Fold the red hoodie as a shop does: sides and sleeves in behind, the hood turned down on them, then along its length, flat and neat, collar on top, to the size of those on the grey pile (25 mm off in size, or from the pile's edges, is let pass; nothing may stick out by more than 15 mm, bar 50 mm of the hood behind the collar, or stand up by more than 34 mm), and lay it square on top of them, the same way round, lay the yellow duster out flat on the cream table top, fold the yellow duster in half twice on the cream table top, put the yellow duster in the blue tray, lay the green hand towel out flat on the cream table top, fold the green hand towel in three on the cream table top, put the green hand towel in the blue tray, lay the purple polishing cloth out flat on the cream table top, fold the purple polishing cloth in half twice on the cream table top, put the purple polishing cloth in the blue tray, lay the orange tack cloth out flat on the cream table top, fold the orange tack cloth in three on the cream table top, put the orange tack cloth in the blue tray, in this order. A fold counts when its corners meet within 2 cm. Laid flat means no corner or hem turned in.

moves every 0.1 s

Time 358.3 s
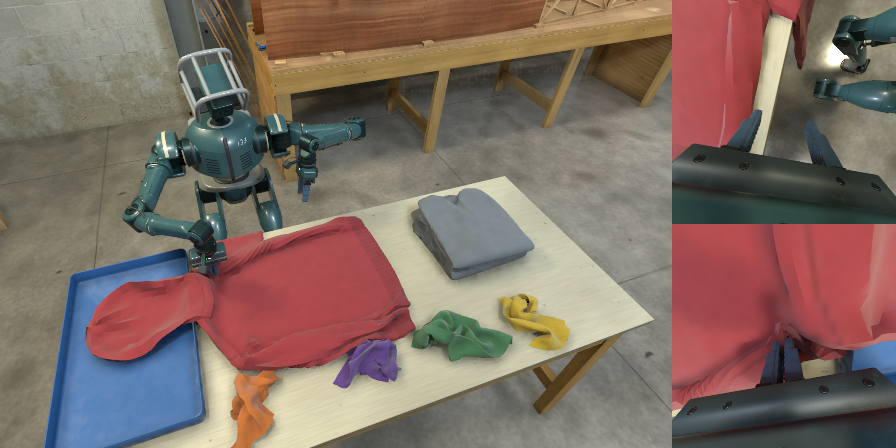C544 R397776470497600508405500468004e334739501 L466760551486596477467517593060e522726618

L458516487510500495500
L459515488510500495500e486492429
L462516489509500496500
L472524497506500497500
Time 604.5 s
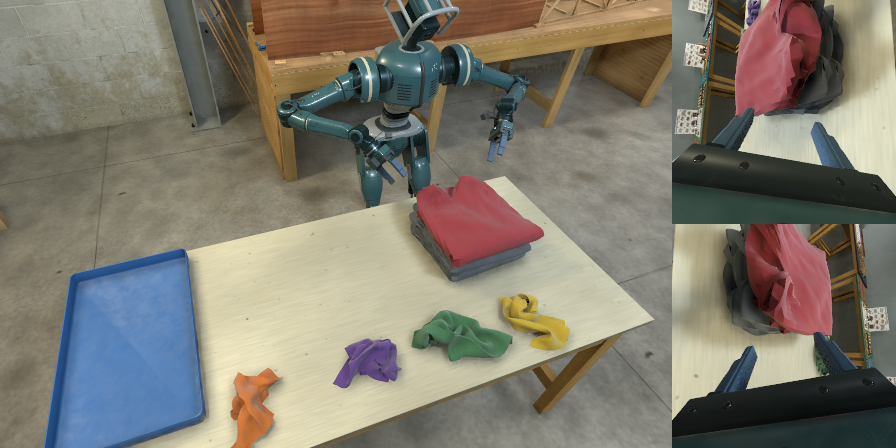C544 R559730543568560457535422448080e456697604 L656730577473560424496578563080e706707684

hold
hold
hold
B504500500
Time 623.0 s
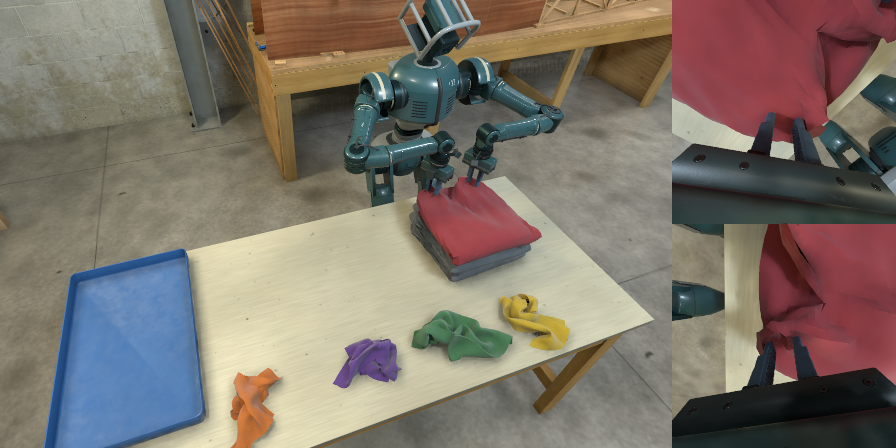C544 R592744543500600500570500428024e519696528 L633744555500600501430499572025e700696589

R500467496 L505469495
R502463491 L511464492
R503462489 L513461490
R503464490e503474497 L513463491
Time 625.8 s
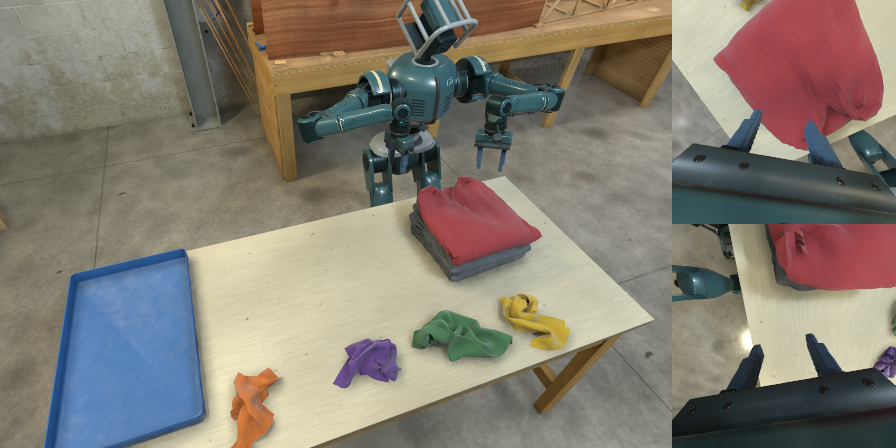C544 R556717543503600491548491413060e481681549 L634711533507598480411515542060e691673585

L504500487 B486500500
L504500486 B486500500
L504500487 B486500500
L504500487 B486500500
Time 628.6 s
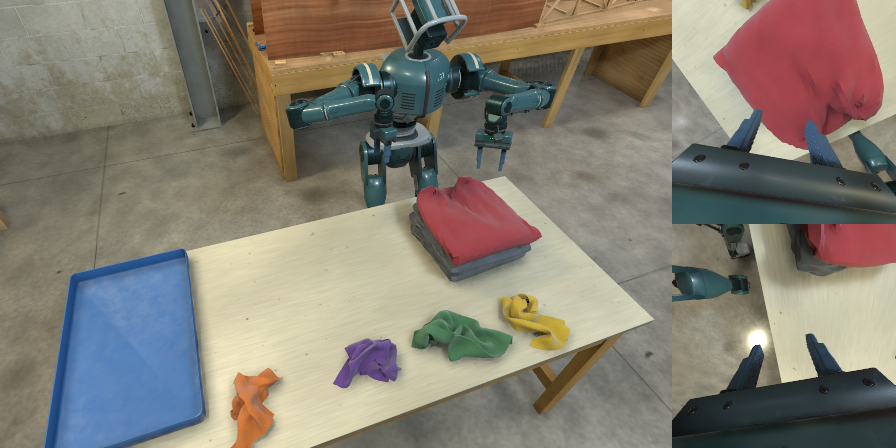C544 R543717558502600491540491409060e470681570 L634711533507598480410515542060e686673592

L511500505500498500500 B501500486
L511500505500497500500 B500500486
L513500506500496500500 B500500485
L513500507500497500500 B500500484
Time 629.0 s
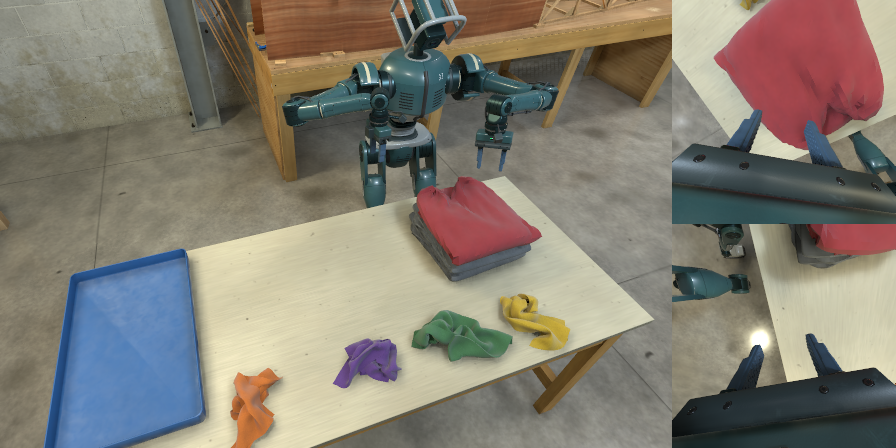C544 R539717559502600491536491407060e466681575 L634711533507598480410515542060e688674590

L513500507500497500500 B500500484
L514500507500497500500 B500500483
L515500507500496500500 B500500483
L515500507500496500500 B500500482
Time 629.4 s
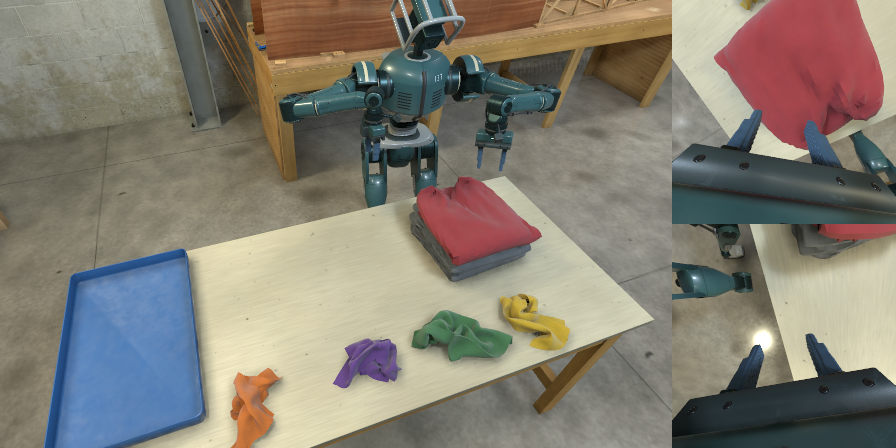C544 R534717562501600491531491405060e463681581 L634711533507598480410515542060e689674588

L515500507500496500500 B500500481
L515500507500496499500 B500500481
L516500508500496499500 B500500480
L517500508500496500500 B501500480
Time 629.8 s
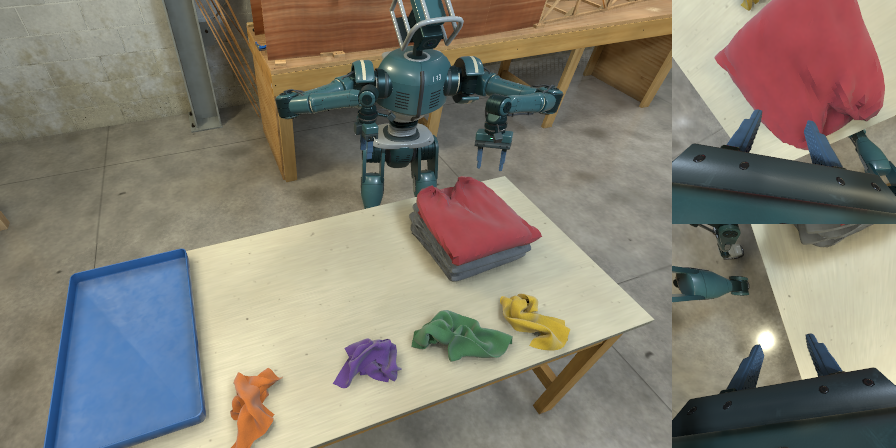C544 R529717564501600491525491404060e459681588 L634711533508598480410516542060e690675586

L517500508501496500500 B501499480
L517501508501496500500 B500499479
L517500509500496500500e514498514 B500500478
L518500510500496500500 B500500478
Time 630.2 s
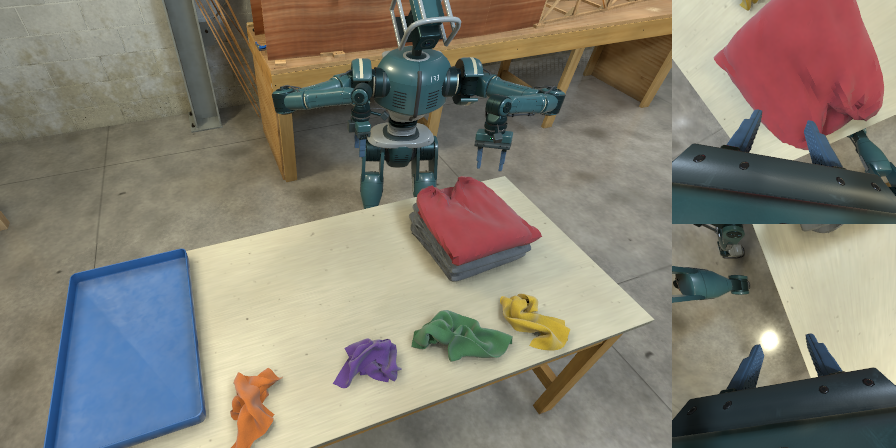C544 R523717568500600491519491402060e455681596 L634711533507598480411515542060e692675584

L519500509500495500500 B500500478
L518500508500495500500 B500500478
L518500509500496500500 B500500477
L519500510500495500500 B500500477
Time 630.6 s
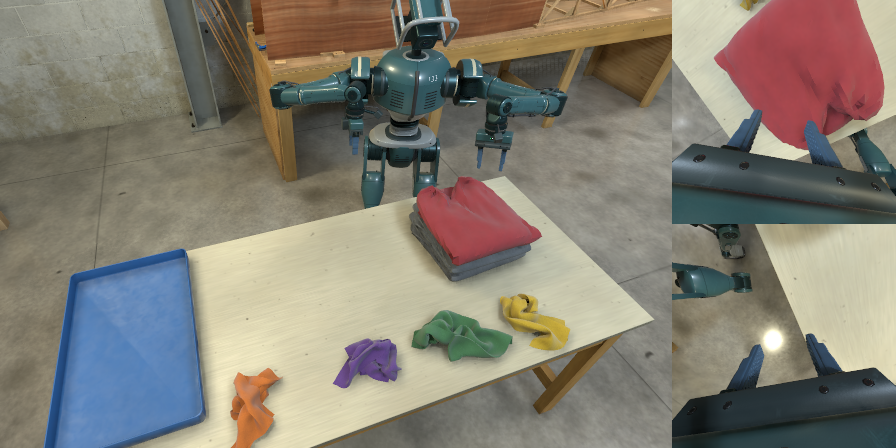C544 R517717572500600491512491401060e451681605 L634711533507598480411515542060e693675582

L519500510500495500500 B501500477
L520500509501495500500 B501500476
L519500509501495500500 B500500476
L519500510500495500500 B500500476
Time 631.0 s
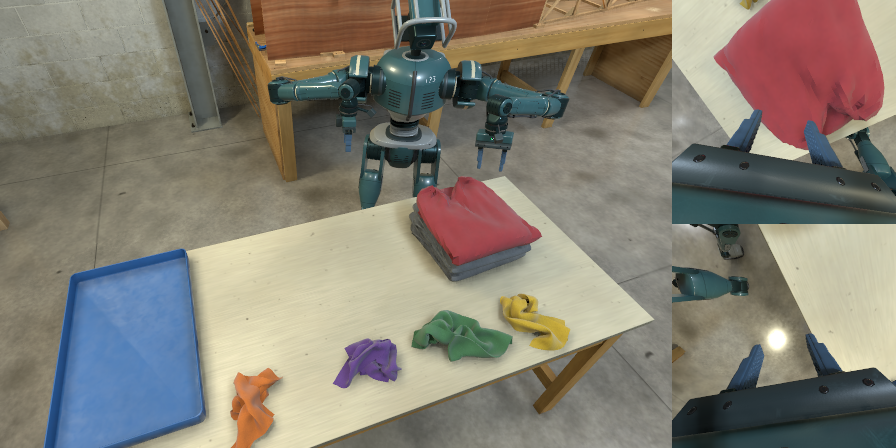C544 R512717576499600491504491400060e448681614 L634711533507598480410515542060e694676580

L520500510500495500500 B500500476
L520500509500496499500 B500499476
L520500510500496499500 B500499475
L520500511500495500500 B500500475
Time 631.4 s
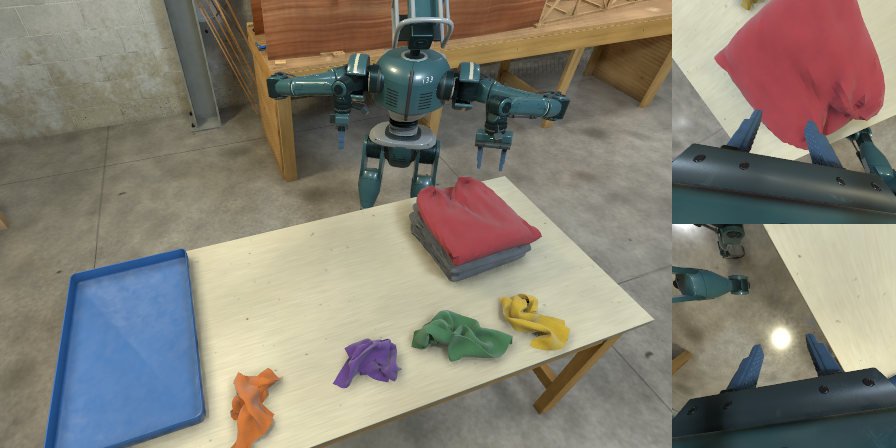C544 R506717582498600491497491400060e446681624 L634711533508598480411516542060e694677579

L520500510500495500500 B501500475
L521500510500495500500 B501500475
L520500509500495500500 B500500475
L520500510500495500500 B500500475
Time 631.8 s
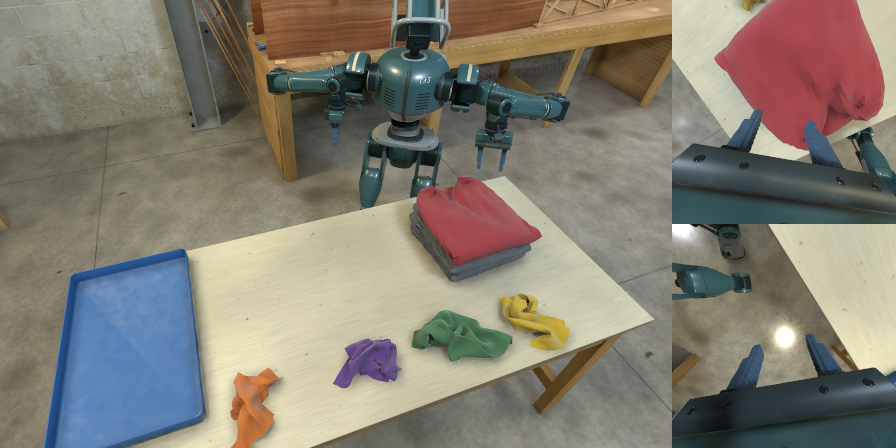C544 R501717587498600491489491401060e444681634 L634711533507598480411515542060e695678578

L520500511501495500500 B500500475
L520500510501495500500 B500500476
L520500509500495500500 B500500476
L520500510500495500500 B500500476
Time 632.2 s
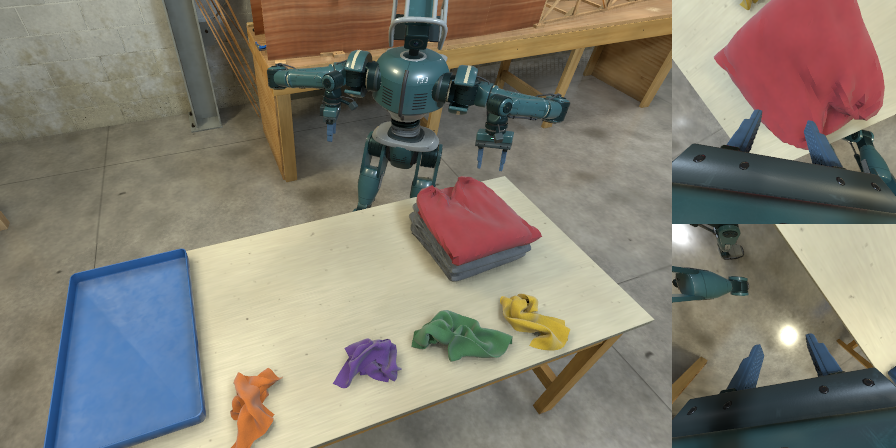C544 R497717593497600491482491402060e444681645 L634711533507598480410515542060e695679578

L520500510500495500500 B501500475
L520500509500495499500 B501500476
L519500509500495499500 B500499476
L519500510500495500500 B500499476
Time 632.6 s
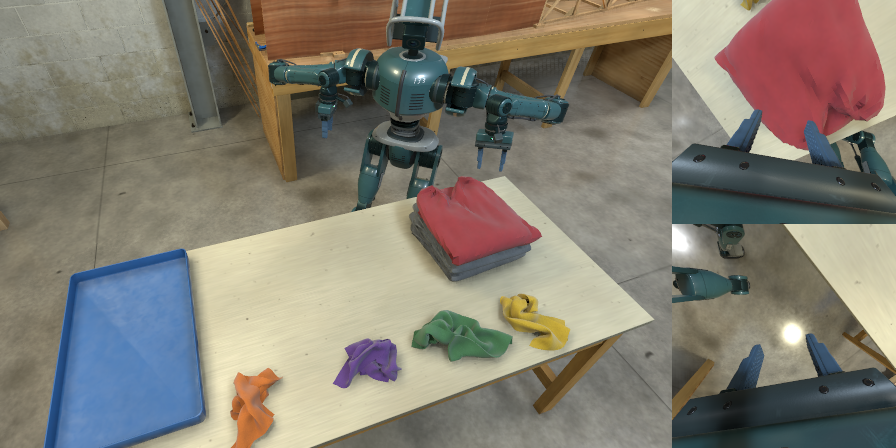C544 R493717600496600492474491404060e444681655 L634711533508598480410515542060e694680577

L519500510500495500500 B500500477
L519500509500495500500 B500500477
L519500509501496500500e509506518 B500500477
L518500509500496500500 B500500477
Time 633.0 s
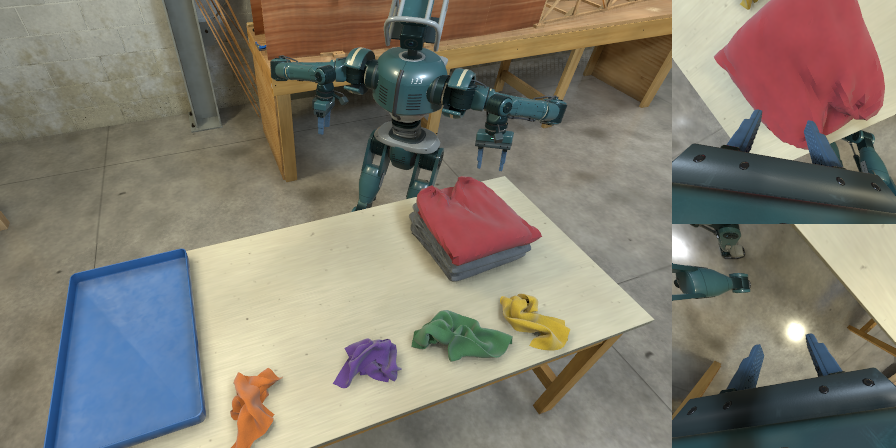C544 R489717606496600492467491406060e444681665 L634711533507598480411515542060e693681578

L518500509500495500500 B500500478
L518500509500495500500 B501500478
L518500509500496500500 B501500478
L517500508500496500500 B500500479
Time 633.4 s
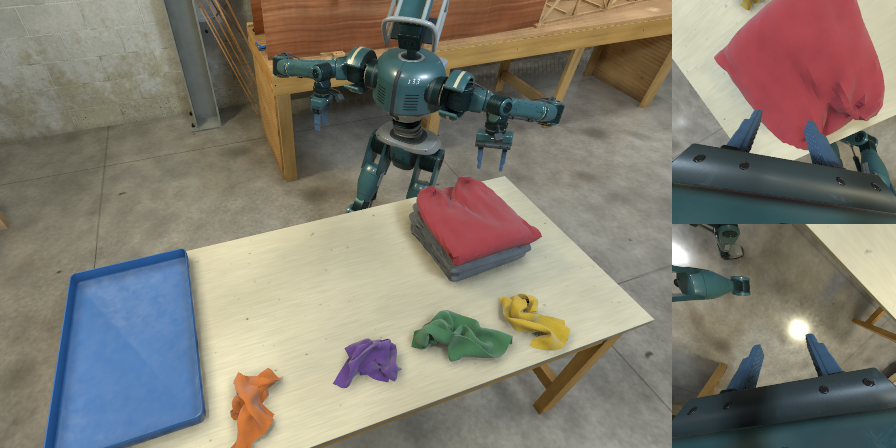C544 R486717612495600492461491408060e446681673 L634711533507598480410515542060e692683579

Re499500500 L517500508500496500500e506506516 B500500479
L517500508500496500500 B500500480
L516500508501496500500 B500500480
L515500508500496499500 B500500481
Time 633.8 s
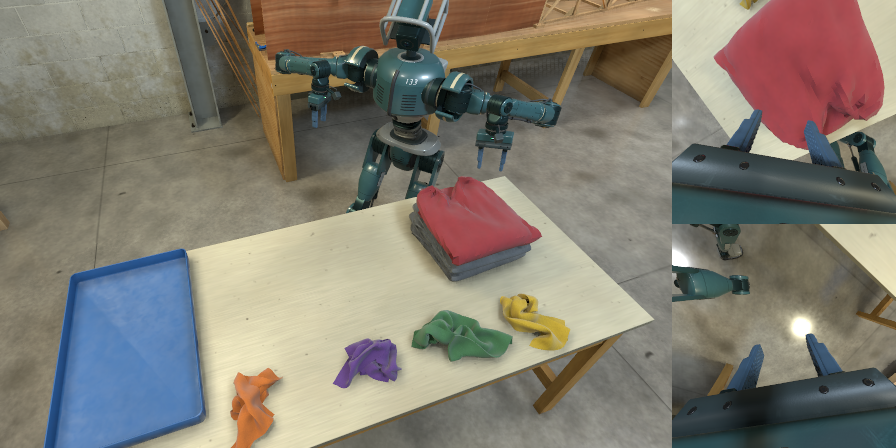C544 R484717618495600493455491411060e447681682 L634711533507598480410515542060e691685580

L515500507500496499500 B500499482
L515500507500496500500 B500499482
L514500507500496500500 B501500482
L514500507500497500500e503508514 B501500483
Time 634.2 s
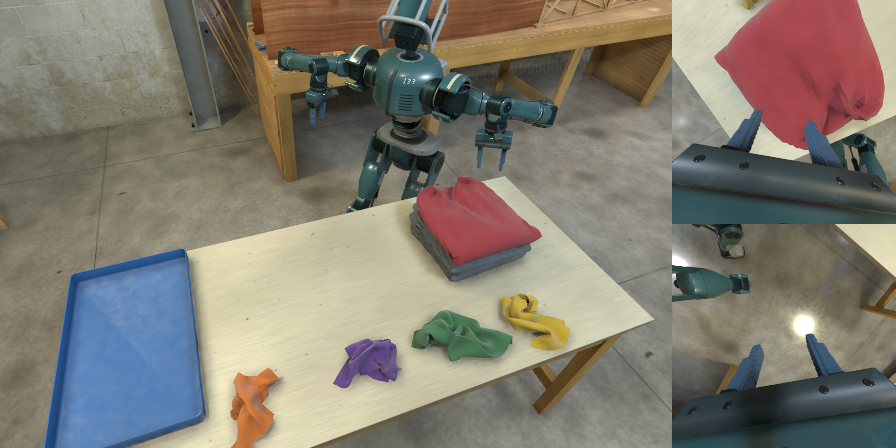C544 R482717623494600493450491414060e449681689 L634711533508598480410515542060e689686581

L513500506500497500500 B500500484
L513500506500497500500 B500500484
L513500506500497500500 B500500485
L511500506500497500500 B500500485
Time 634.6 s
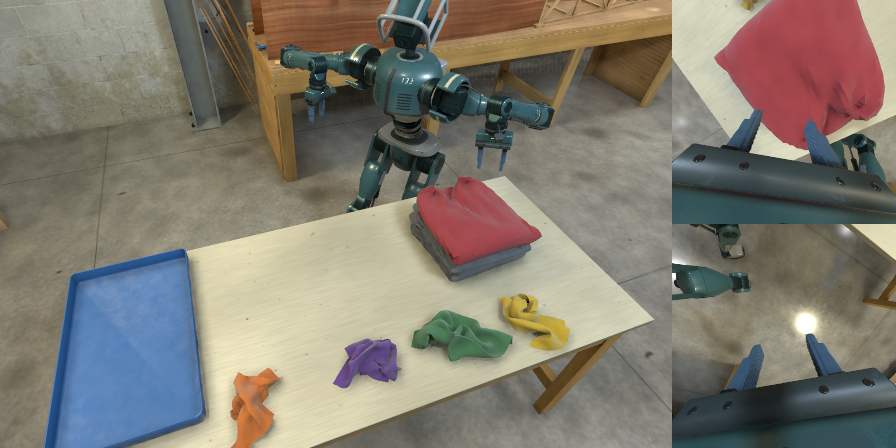C544 R481717628494600493446491416060e451681696 L634711533507598480410515542060e687689583

L511500506500497500500 B500500486
L511500505500497500500 B500500487
L510500504500498500500 B500500488
L510500504500498500500 B500500488
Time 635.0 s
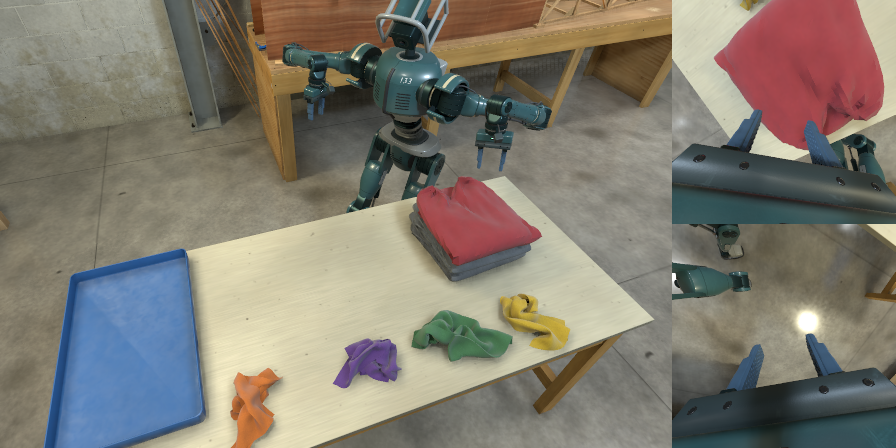C544 R481717632494600494443491418060e454681701 L634711533507598480411515542060e685690584

L509500505500498500500 B500500489
L508500505500498499500 B500500490
L508500504501498499500 B500500490
L507500503501498500500 B500500491
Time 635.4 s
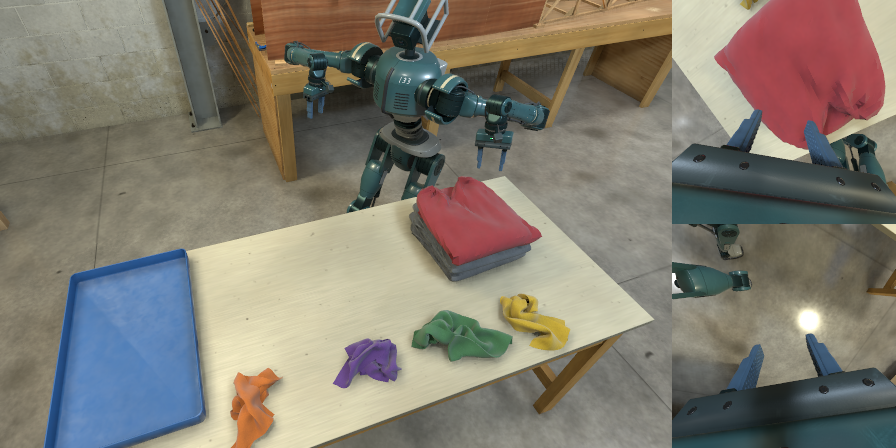C544 R480717635493600494440491420060e455681705 L634711533508598481411515542060e684691584

L507500503500498500500 B500500492
L506500502e500505505 B500500493
L505500502500499500500 B500500493
L505500502500498500500 B500500494
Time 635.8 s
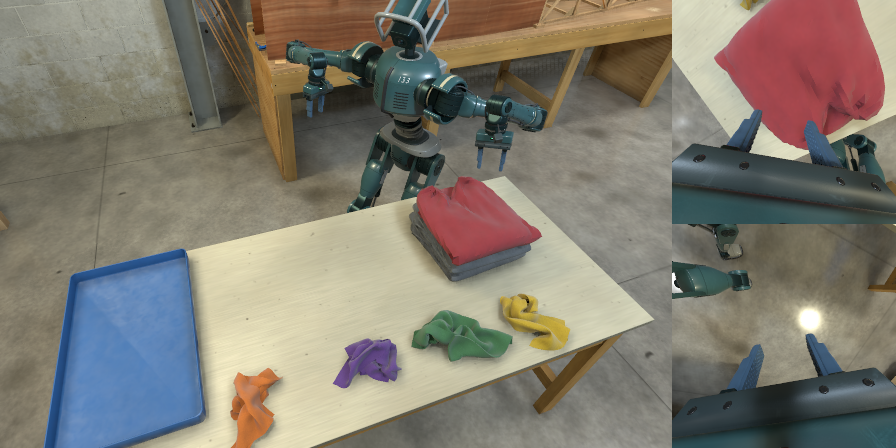C544 R480717637493600494439491422060e457681708 L634711533508598480411515542060e683693585

L504500502 B500500495
L503500502 B500500496
L503500502 B501500497
L502500501500499500500 B501500498
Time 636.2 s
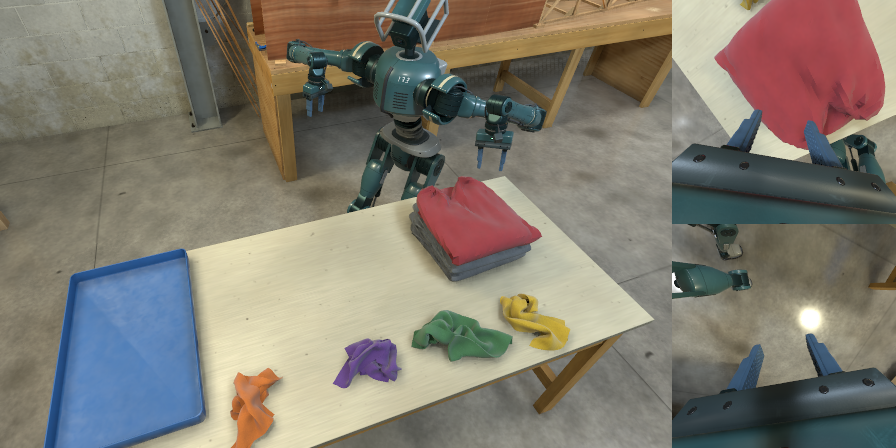C544 R480717638493600494438491422060e457681709 L634711533508598480411515542060e682693585

B500500498
L501500500
hold
hold
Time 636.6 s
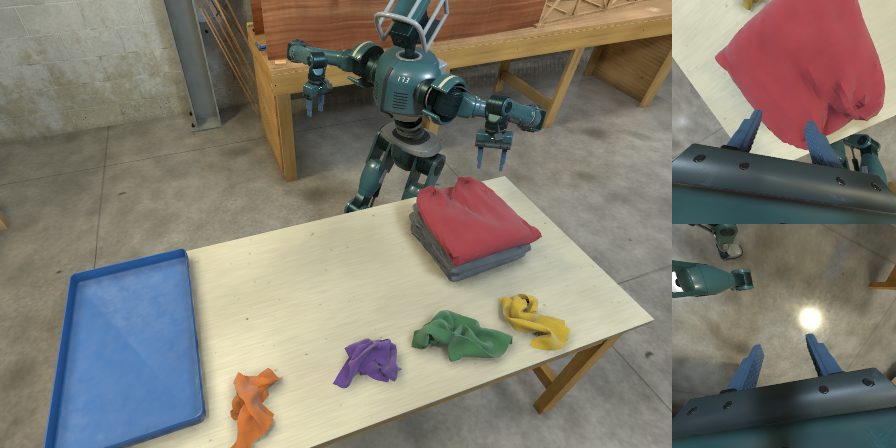C544 R480717638493600494437491422060e458681710 L634711533508598480410516542060e682693585

hold
L504503479497500499500e502484501
L508506458494500498500e503468499
L509507451493500498500e501466493
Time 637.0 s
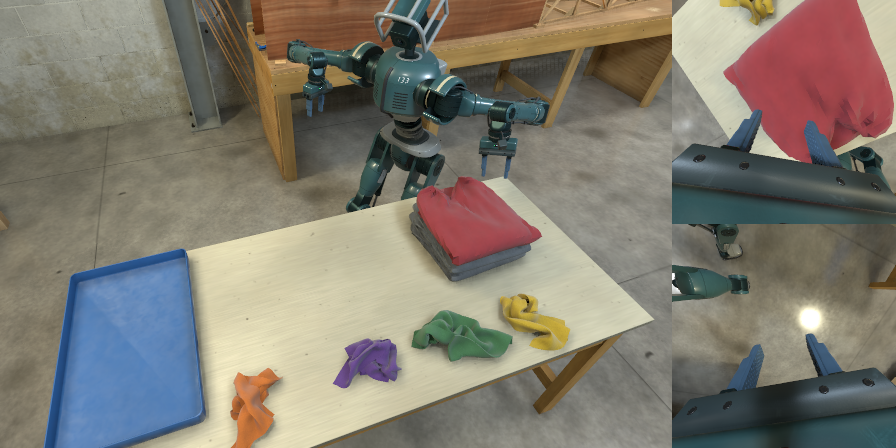C544 R480717638493600494437491422060e458681710 L637713521510596475411519541060e683686585

L509506449493500498500
L509506450493501498500
L508507450492501498500
L509507451492500498500
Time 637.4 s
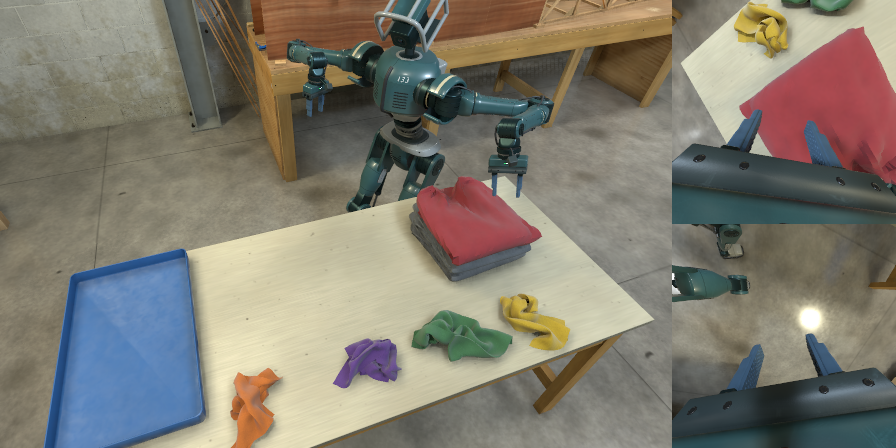C544 R480717638493600494437491422060e458681710 L641716499512593466412526539060e681680577

L509507451492500498500
L508507451492500498500e491502476
L508508450493500498500
L509515455494500498500
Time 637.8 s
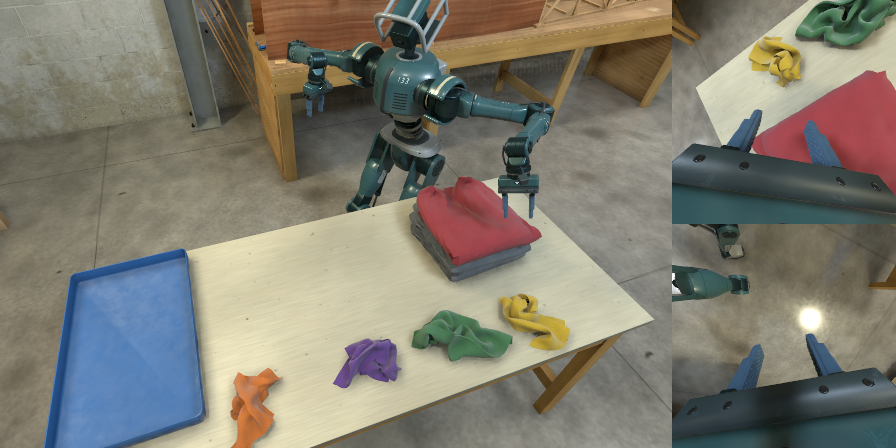C544 R479717638493600494437491422060e458681710 L645719478515589457412532536060e677680566

L510522461
L511524463497501499500
L511524464497501499500
L511524464497500499500
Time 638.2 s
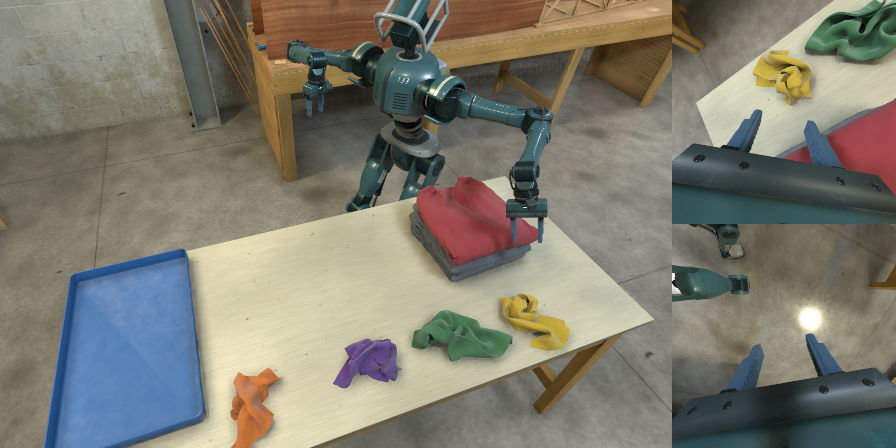C544 R480717638493600494437491422060e458681710 L650730462516587454413535535060e673680558

L511525464497500499500
L510525465497500499500
L510525466497500499500
L510525466497500499500
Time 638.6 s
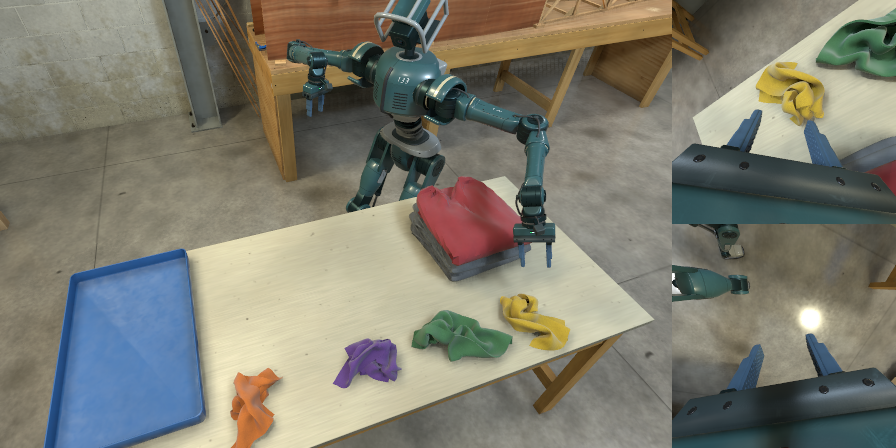C544 R480717638493600494437491422060e458681710 L655740449517585451414537534060e666681547

L510522469497500499500
L507513481
L503504493
L500500499499500500500
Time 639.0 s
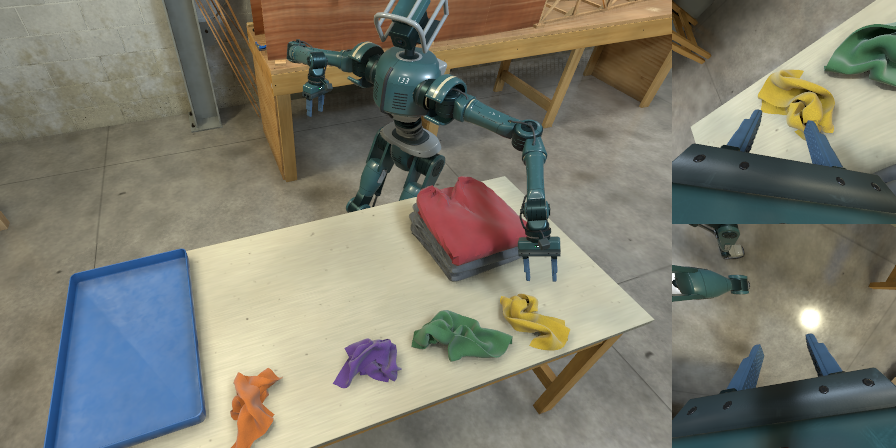C544 R480717638493600494437491422060e458681710 L658746440518584449414539533060e659683541

hold
hold
L500500500
hold
L501505502501497502480
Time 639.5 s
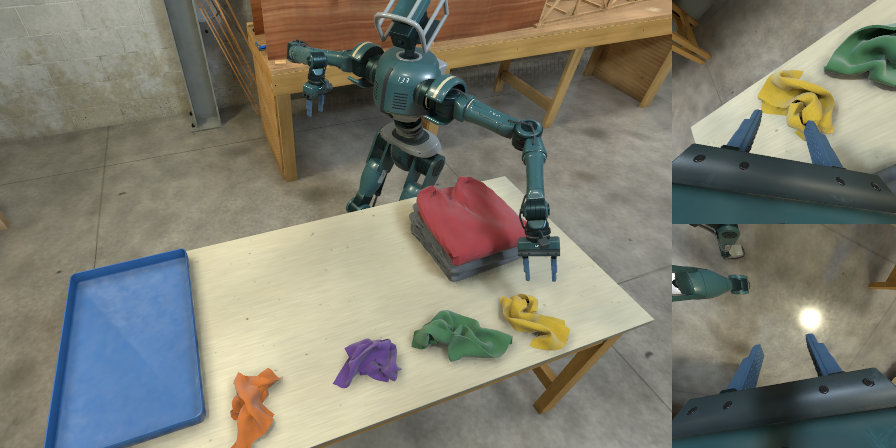C544 R480717638493600494437491422060e458681710 L658746440518584449413538532059e660683541

L503514505501490506500
L504520507502486508500
L505521507502485509500
L505521507502485509500
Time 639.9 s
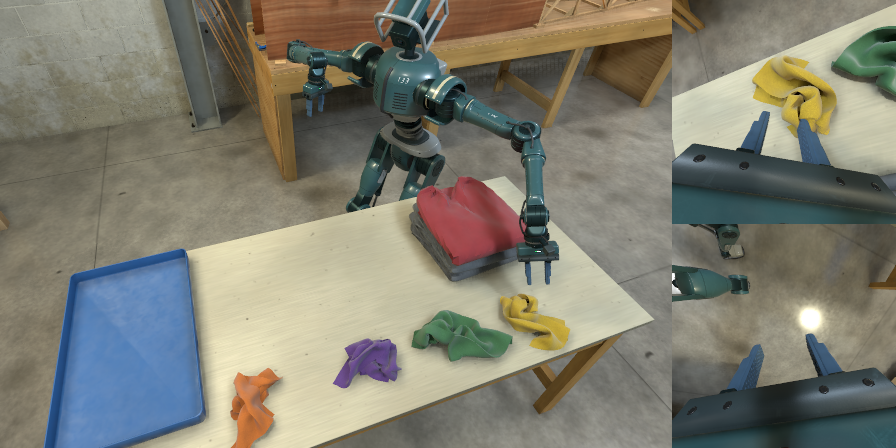C544 R480717638493600494437491422060e458681710 L660755443517587455405526514040e658683539

L505520508502485509500
L504520508503486509500
L504520507503486509500
L504521507502485509500
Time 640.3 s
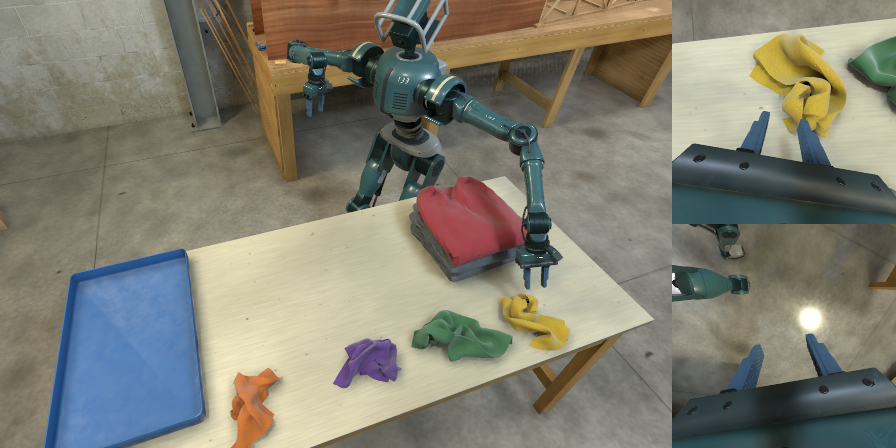C544 R480717638493600494437491422060e458681710 L662764447514591462401512493040e656684537

L504521507502485509500
L503516505502489507500
L501507502501495503500
L500501501500499500500
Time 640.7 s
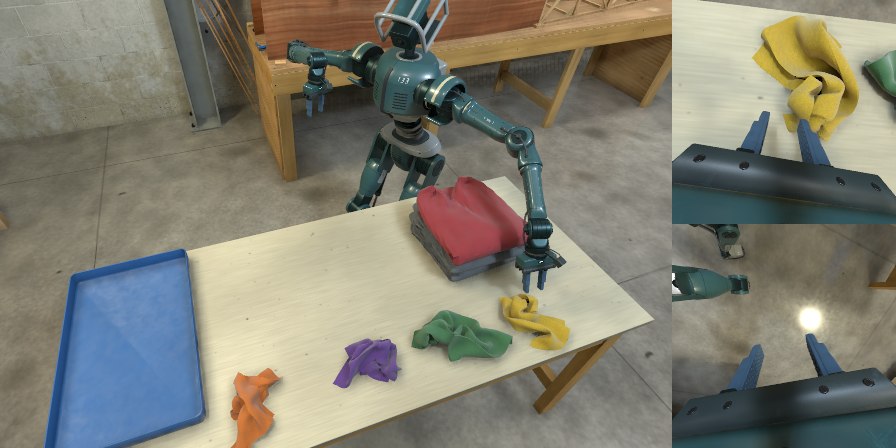C544 R479717638493600494437491422060e458681710 L663770448512593465402505479040e653686535

hold
hold
L499517502500502499496
L497533504500504498500
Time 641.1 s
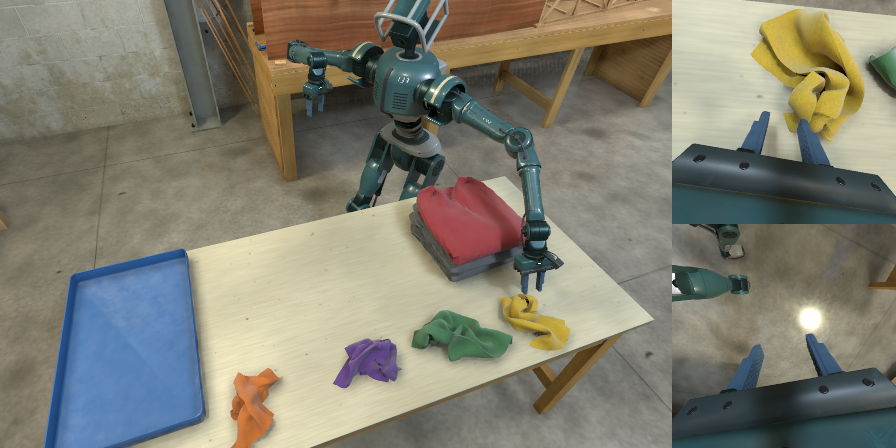C544 R480717638493600494437491422060e458681710 L662775449512593465402506482036e652687535

L497532502
L500522501
L501511501
hold
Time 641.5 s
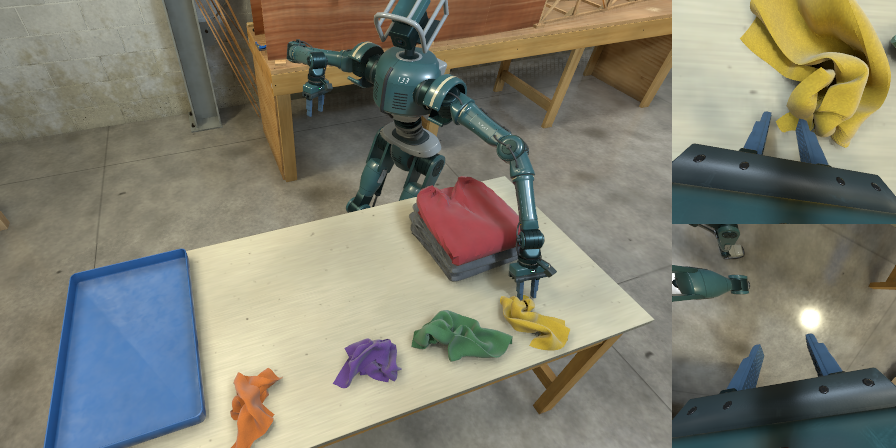C544 R480717638493600494437491422060e458681710 L662783450512593464402507483036e648691532

hold
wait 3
L499500499
hold
hold
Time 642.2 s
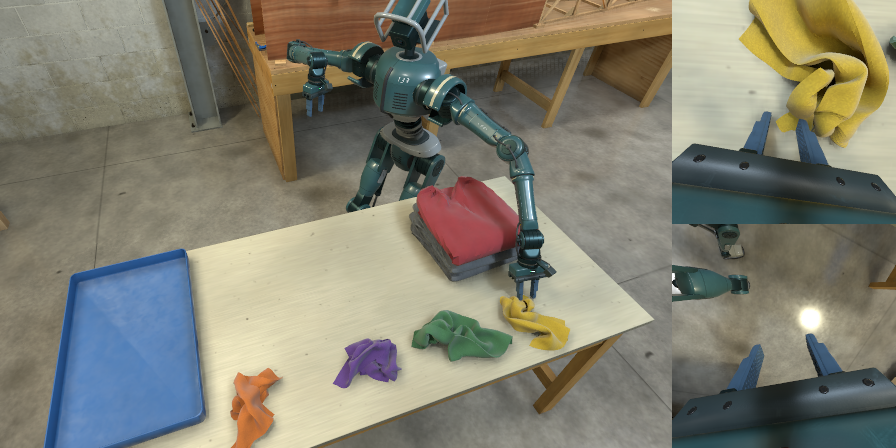C544 R479717638493600494437491422060e458681710 L662783449512593465402507483036e647691532

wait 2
L500501500
L500502500
L500502499
L501502499
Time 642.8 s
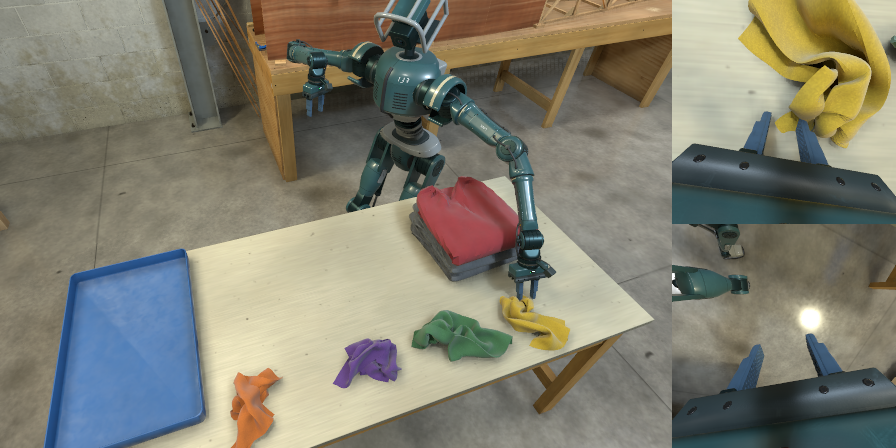C544 R479717638493600494437491422060e458681710 L662783449512593464402507483036e647692532

hold
L501502500500500500491
L503502500
L506502501501500499487
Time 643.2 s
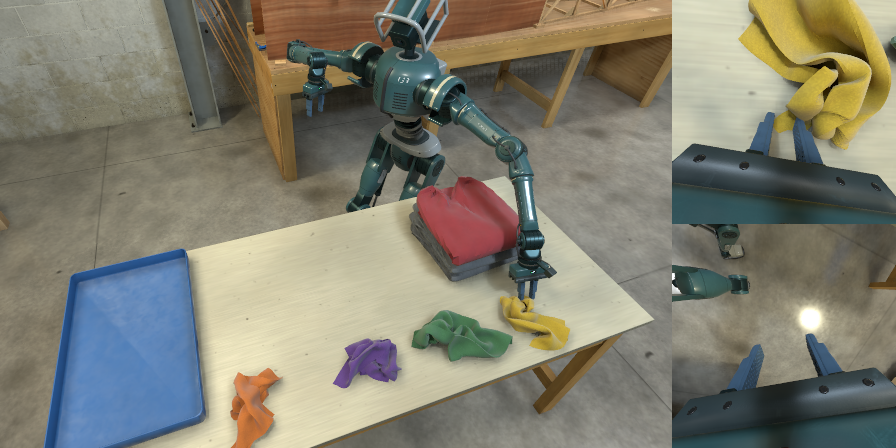C544 R479717638493600494437491422060e458681710 L662783449512593464402506483027e647692532

L506502501
L506502501500500500491
L506502501
L505501501500500500490
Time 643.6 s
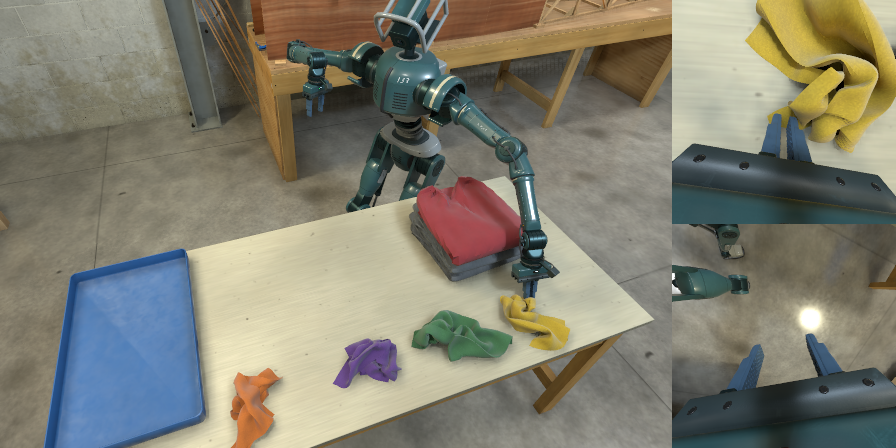C544 R479717638493600494437491422060e458681710 L664783450512593464402506483010e647693532

L503501501
L503501500
L502501500
hold
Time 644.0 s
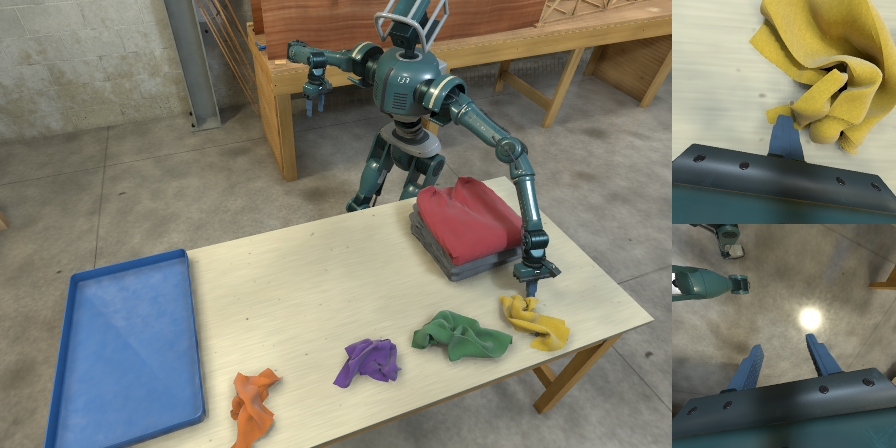C544 R479717638493600494437491422060e458681710 L666783450512593464402506483000e647693532

L500501500
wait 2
L500487500499495501514
L499473499498491502540
L497474495496489504500
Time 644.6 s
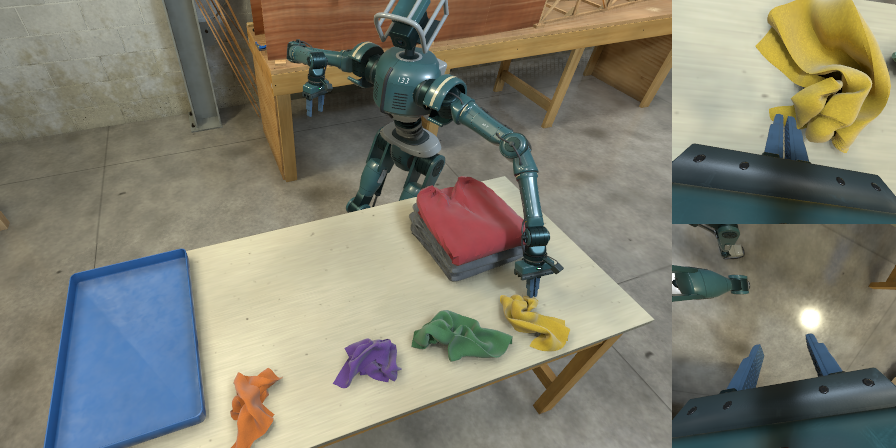C544 R480717638493600494437491422060e458681710 L665778450513592464403505476009e651689534

L494483490495488505500
L494487488494488504500
L495488488494488504500
L495487489494488505500
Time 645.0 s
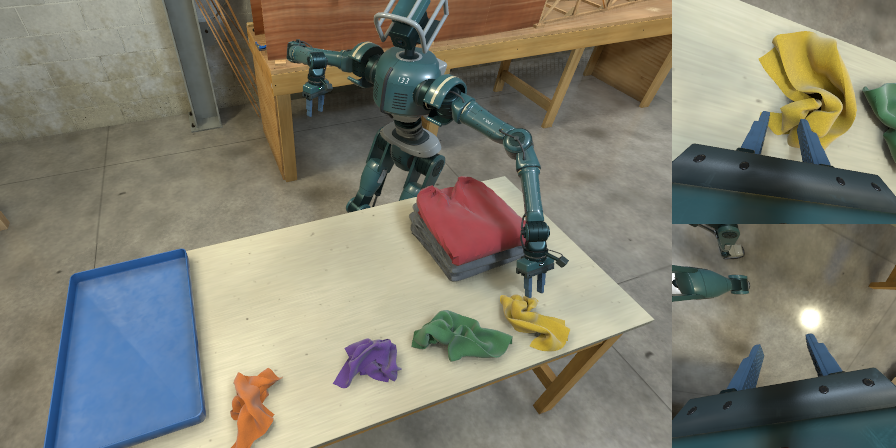C544 R480717638493600494437491422060e458681710 L663771445514590458409495459040e652687535

L494487489494488505500
L494487489494488505500
L494488489494488505500
L495488488494488504500
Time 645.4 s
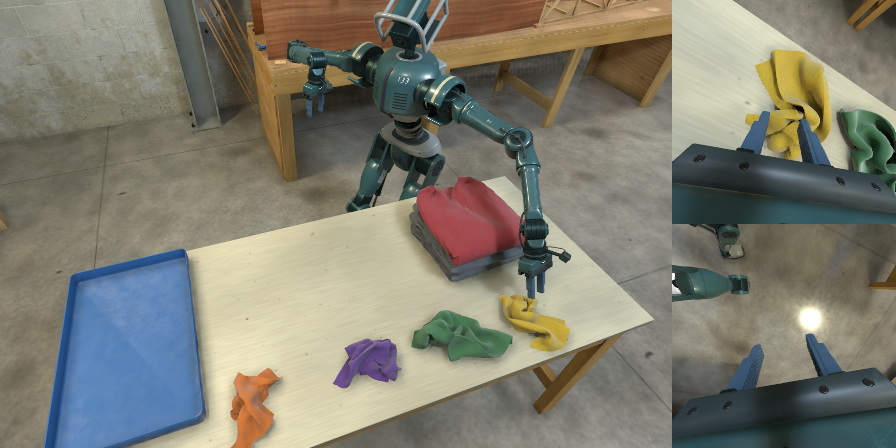C544 R480717638493600494437491422060e458681710 L661765440516587453419484443040e652686534

L495490488495489504500
L497494493497493503500
hold
hold
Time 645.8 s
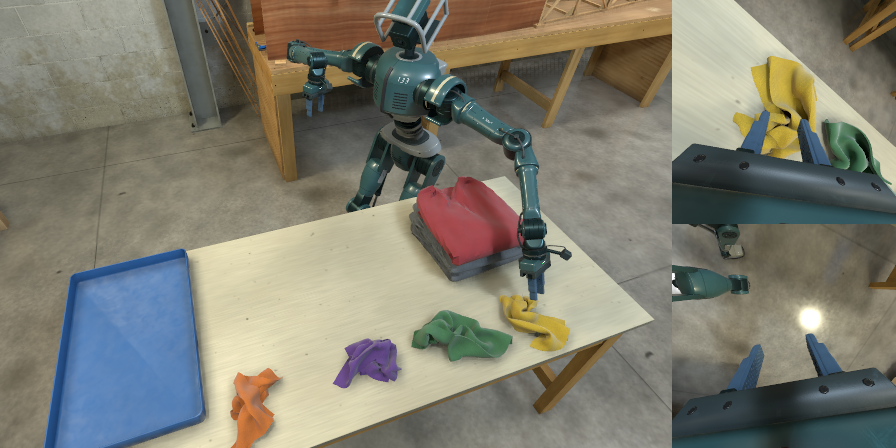C544 R480717638493600494437491422060e458681710 L659762437518585451426478436040e650687534

hold
L503507504503505498488
L507513508507510497500
L508515510508512497500
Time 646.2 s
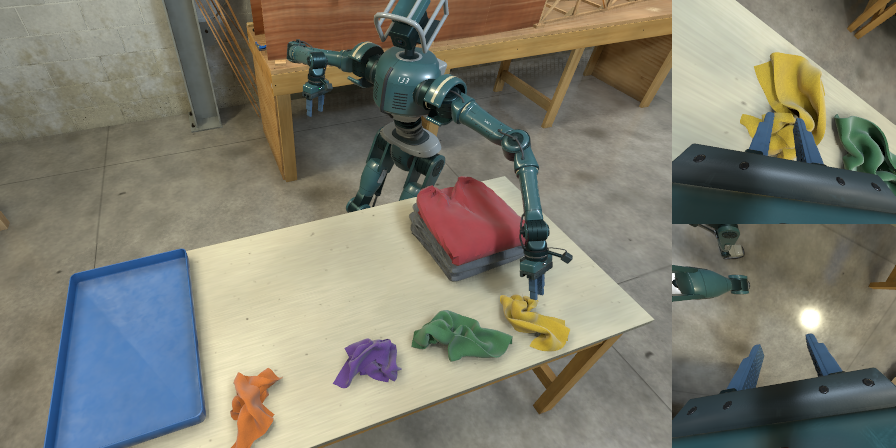C544 R480717638493600494437491422060e458681710 L661766439515588455420484442028e650687533

L508514510508512497500
L508514510508511497500
L508514511508511497500
L508515511508512497500
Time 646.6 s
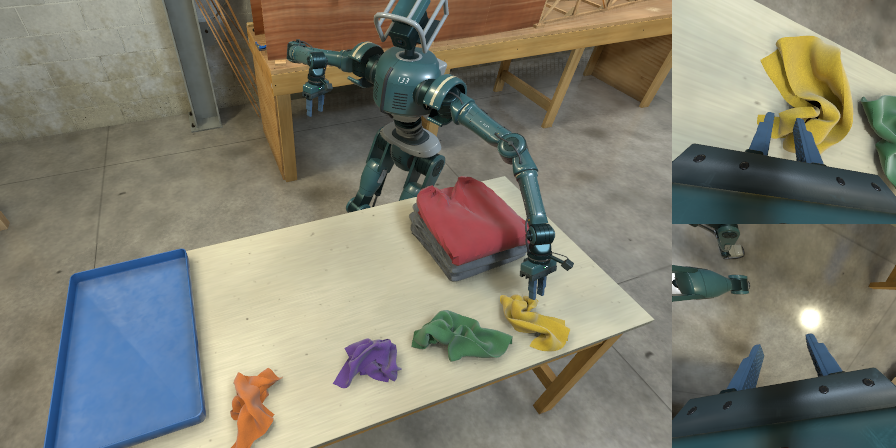C544 R479717638493600494437491422060e458681710 L664771443512592462411493454028e648690532

L508515509507511497500
L504516506505506498500
L502517503502502499500
L500518501
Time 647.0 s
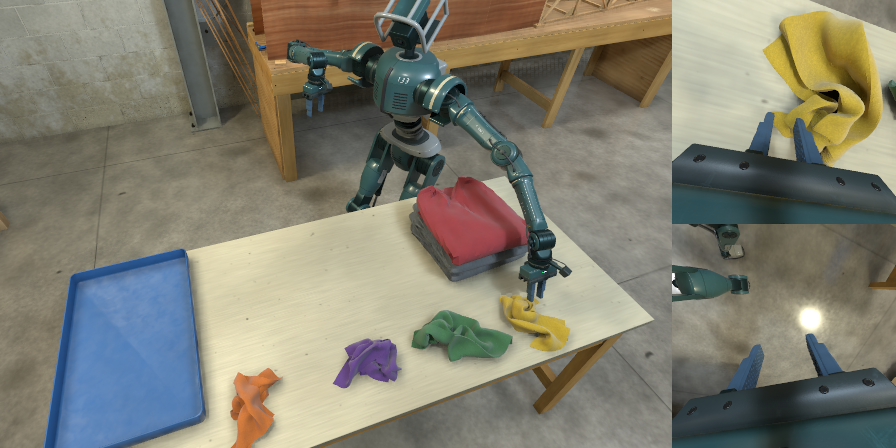C544 R479717638493600494437491422060e458681710 L666780446511594468407499463028e643696530

L499517500
L499511500
L500504500
hold
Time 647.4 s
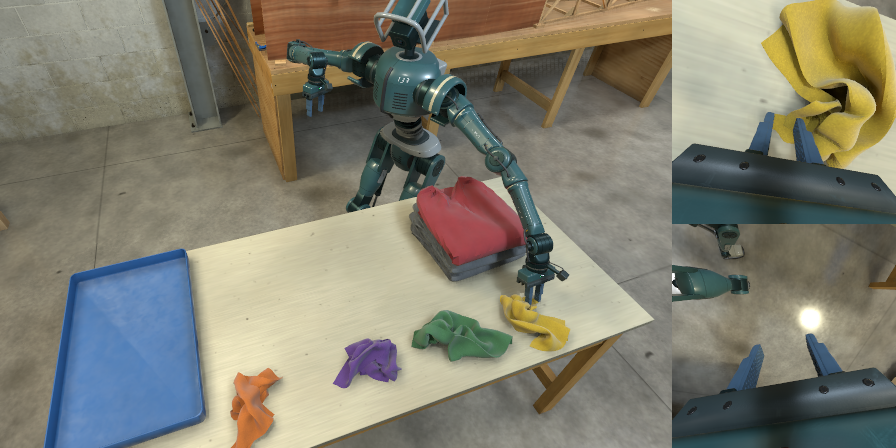C544 R479717638493600494437491422060e458681710 L666783446511594468407498463028e640701530

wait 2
L500501500
L500502500
hold
L500502499
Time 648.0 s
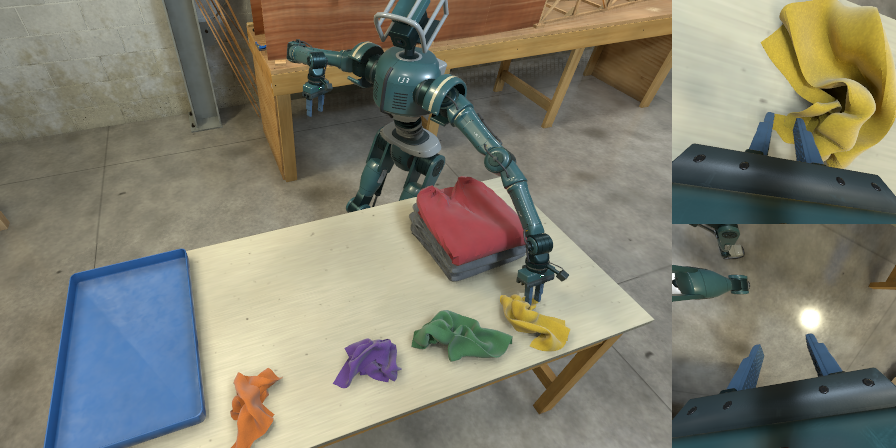C544 R479717638493600494437491422060e458681710 L666783446511594468407498463028e639701529

L500503499
hold
hold
hold
L500503500
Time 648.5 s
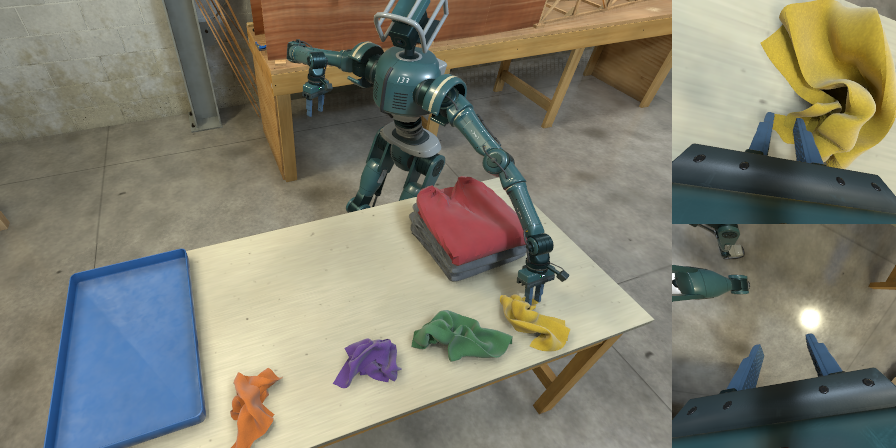C544 R479717638493600494437491422060e458681710 L666783446511594467407498463028e638702529

L500504500500500500492
hold
hold
hold
